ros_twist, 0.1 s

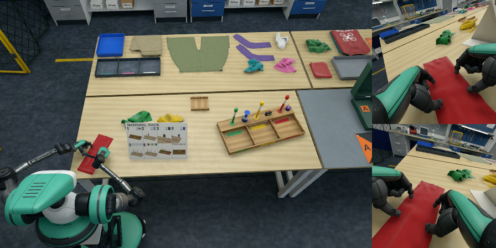R 499 -22 26, 20 38 -90, 94 -34 6, 30, tips 15 16 124, 15 78 125, 7 44 74, -10 40 66, -22 39 60. L 531 64 26, -12 -41 -91, -94 35 -3, 29, tips 15 -16 124, 15 -77 125, 6 -44 75, -10 -40 66, -22 -40 60. Base. Camera -330 -622 1725, 53 -1 -84, -2 -100 0

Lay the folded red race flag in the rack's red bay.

right_twist: {linear: {x: 0.000, y: 0.000, z: 0.000}, angular: {x: 0.00, y: 0.00, z: 0.00}}
right_gripper: {position: 0.030}
right_thumb: {thumb_x: 0.000, thumb_y: 0.000, thumb_z: 0.000}
right_index: {index_x: 0.000, index_y: 0.000, index_z: 0.000}
right_middle: {middle_x: 0.000, middle_y: 0.000, middle_z: 0.000}
right_ring: {ring_x: 0.000, ring_y: 0.000, ring_z: 0.000}
right_little: {little_x: 0.000, little_y: 0.000, little_z: 0.000}
left_twist: {linear: {x: 0.000, y: 0.000, z: 0.000}, angular: {x: 0.00, y: 0.00, z: 0.00}}
left_gripper: {position: 0.030}
left_thumb: {thumb_x: 0.000, thumb_y: 0.000, thumb_z: 0.000}
left_index: {index_x: 0.000, index_y: 0.000, index_z: 0.000}
left_middle: {middle_x: 0.000, middle_y: 0.000, middle_z: 0.000}
left_ring: {ring_x: 0.000, ring_y: 0.000, ring_z: 0.000}
left_little: {little_x: 0.000, little_y: 0.000, little_z: 0.000}
cmd_vel: {linear: {x: 0.000, y: 0.000}, angular: {z: 0.00}}
